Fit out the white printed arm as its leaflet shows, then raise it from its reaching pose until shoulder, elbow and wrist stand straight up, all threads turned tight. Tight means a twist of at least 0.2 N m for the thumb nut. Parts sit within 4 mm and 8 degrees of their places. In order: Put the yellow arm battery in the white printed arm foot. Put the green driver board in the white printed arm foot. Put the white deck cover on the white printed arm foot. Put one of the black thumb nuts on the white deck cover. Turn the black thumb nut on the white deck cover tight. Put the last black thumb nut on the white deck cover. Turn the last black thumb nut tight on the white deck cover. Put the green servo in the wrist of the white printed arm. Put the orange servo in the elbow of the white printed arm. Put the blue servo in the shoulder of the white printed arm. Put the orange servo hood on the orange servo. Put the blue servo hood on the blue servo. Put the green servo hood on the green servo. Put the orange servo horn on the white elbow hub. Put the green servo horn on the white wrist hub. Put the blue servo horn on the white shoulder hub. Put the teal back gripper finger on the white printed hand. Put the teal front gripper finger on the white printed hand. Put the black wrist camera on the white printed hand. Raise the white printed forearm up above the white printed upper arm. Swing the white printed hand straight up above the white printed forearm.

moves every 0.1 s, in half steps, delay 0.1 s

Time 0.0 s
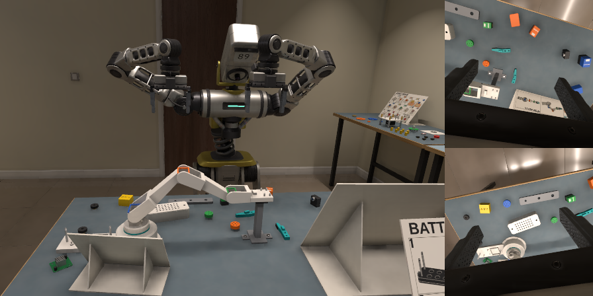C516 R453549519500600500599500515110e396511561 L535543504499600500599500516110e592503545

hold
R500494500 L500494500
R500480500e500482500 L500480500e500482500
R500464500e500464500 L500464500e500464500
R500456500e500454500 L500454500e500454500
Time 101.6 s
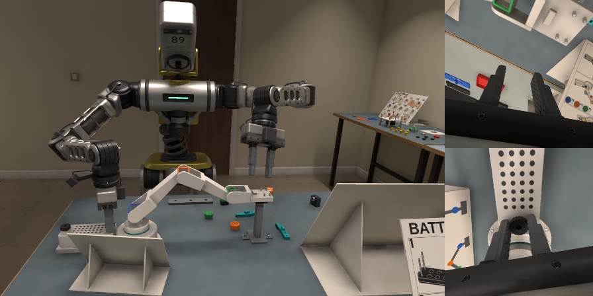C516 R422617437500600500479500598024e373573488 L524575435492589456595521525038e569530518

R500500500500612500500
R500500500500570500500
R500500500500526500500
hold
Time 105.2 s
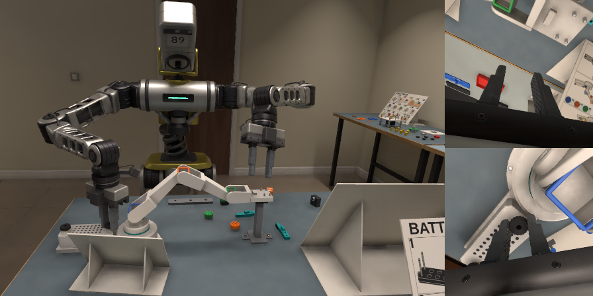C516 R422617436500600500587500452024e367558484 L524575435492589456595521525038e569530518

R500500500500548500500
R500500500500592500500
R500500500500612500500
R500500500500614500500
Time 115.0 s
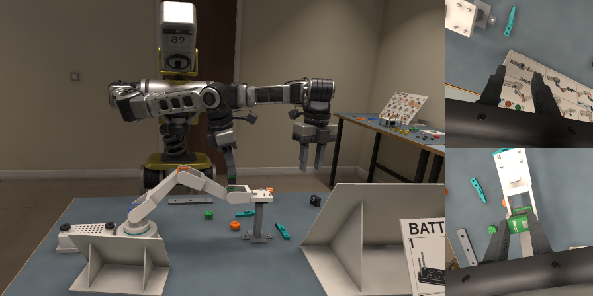C516 R506578447526597504510502401027e430538480 L560573448499600500595501530038e569528519

R500510500
hold
hold
hold
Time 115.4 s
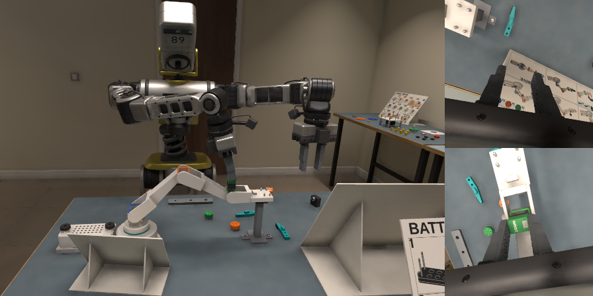C516 R506581447525597503511501401027e430540480 L560573448499600500595501530038e569528519

R502504500
R504508498
R504512498498498500500
R502512500
R500510500
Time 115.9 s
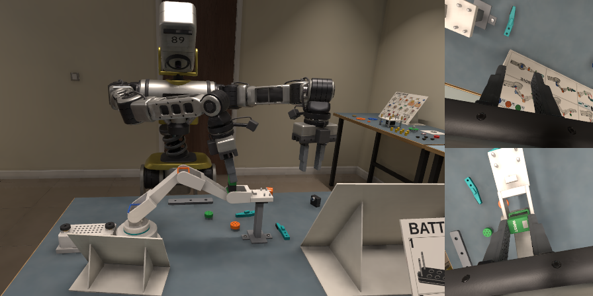C516 R507582447525597503511500401027e431541481 L560573448499600500595501530038e569528519

R498510500
R500512500
R502514498
R502512500
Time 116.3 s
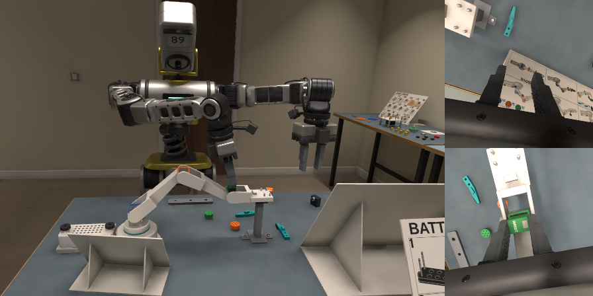C516 R506585447525597503512500401027e430542480 L560573448499600500595501530038e569528519

R502512500
R502512500500500498500
R500510500
R500510500
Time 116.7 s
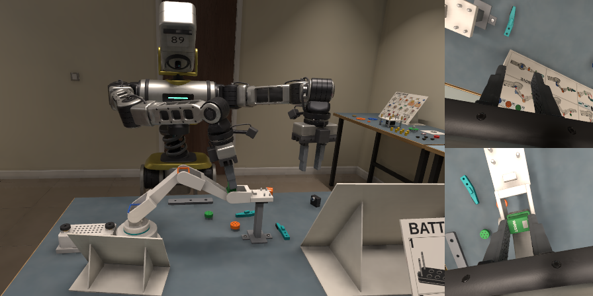C516 R506587447525597503512500401027e430543480 L560573448499600500595501530038e569528519

R502512500
R502512500
R502516500
R502520500
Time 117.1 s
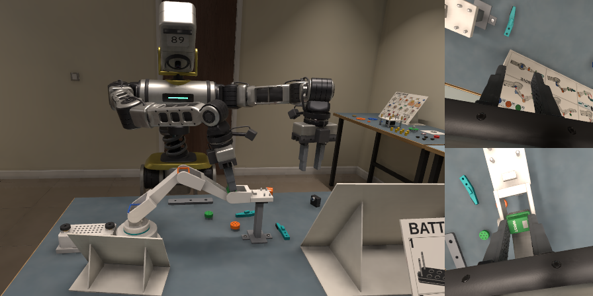C516 R506588447526597503512500401027e430544480 L560573448499600500595501530038e569528519

R502502498
hold
hold
hold
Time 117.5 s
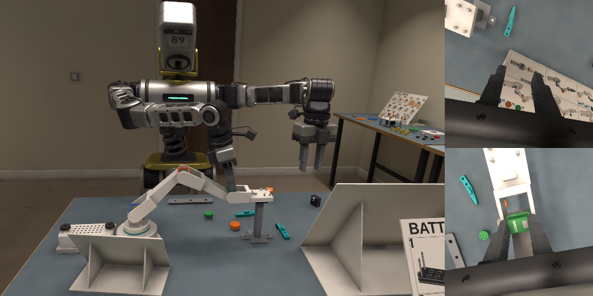C516 R506588447526597503512500401027e429544480 L560573448499600500595501530038e569528519

hold
hold
R502500500
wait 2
R502500498500500500514
R502500498500500500508
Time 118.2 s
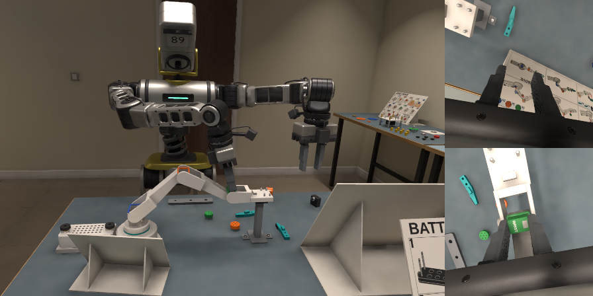C516 R506588447526597503512500401032e429544480 L560573448499600500595501530038e569528519

R502498500
hold
R496486500498502500500 L496506513500494498500
R488466501494502501500 L490520532498482496500
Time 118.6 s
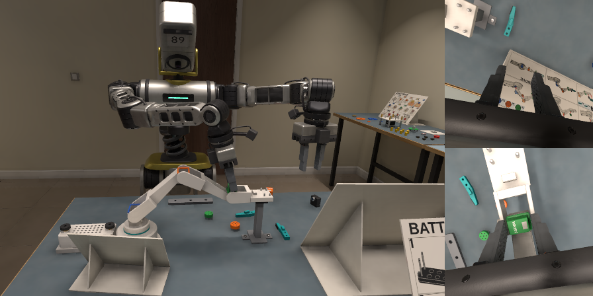C516 R507588447526597503512500401035e430544480 L560573448499600500595500531038e569528519

R476444505484502502500 L485532554497470492522
R465430512470506504500 L479540573497460490500
R458426519460510505500 L476546586499454490500
R459428525456510505500 L477550592501452492500
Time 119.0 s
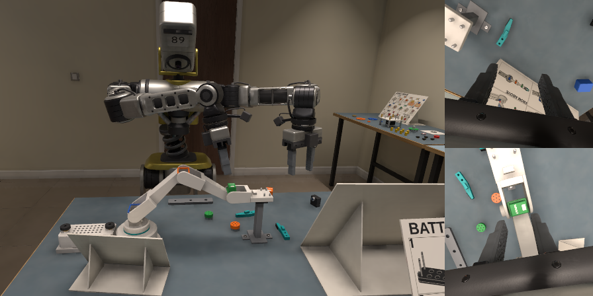C516 R501575448524596486508484402035e422539477 L557581461506600498585496553060e576530528

R465438527460510505500 L478552597503452494500
R474454521472510503500 L478552601502452498500
R483472512484508502500 L480552601500454502500
R495488505 L480552599499456506500
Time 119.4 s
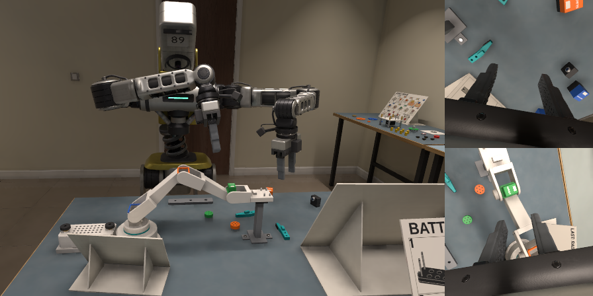C516 R494563453519590460502459409035e413530475 L552592482510600502561493579060e581535542

R498496502498500502500 L480552599497456508500
R500500502 L480552599495458511500
L481550593495460511500
L486546578497466508500
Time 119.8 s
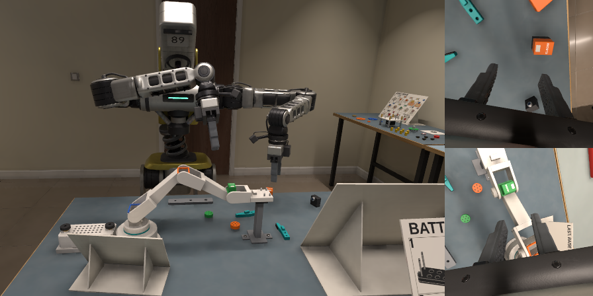C516 R494562454518589459502458409035e413529476 L548603504503600501533498594060e584539561

L489542556499476506500
L495538527
L499530506
L500516498500500500500
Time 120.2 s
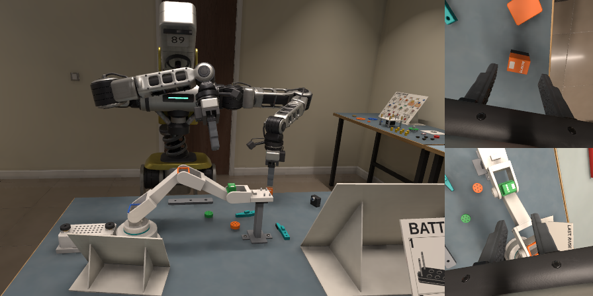C516 R494562454518589459502458409035e413529476 L546612514499600500519500598060e583539573

hold
hold
L502518500500498500500
L502534500500496500500
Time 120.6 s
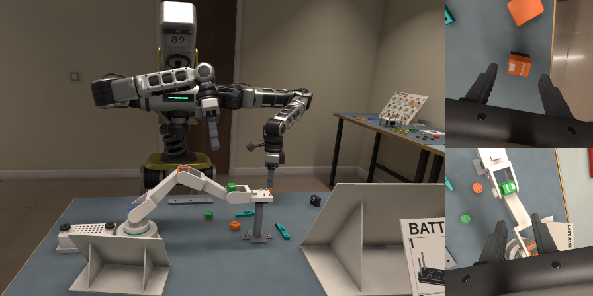C516 R494562454518589459502458409035e413529476 L546613514499600499519501598060e583540572

L502538500
L500530500
L500518500
L500508500
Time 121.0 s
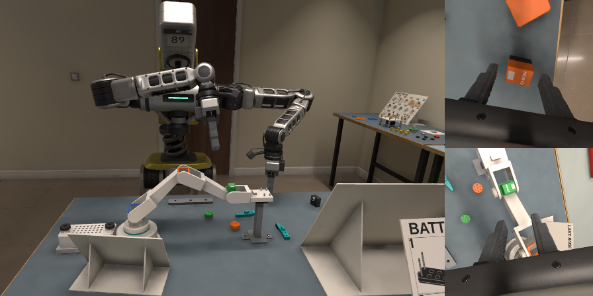C516 R494562454518589459502458409035e413529476 L547621514499600500517500599060e584540570

hold
hold
L500500500500498500460
L500500500500498500460
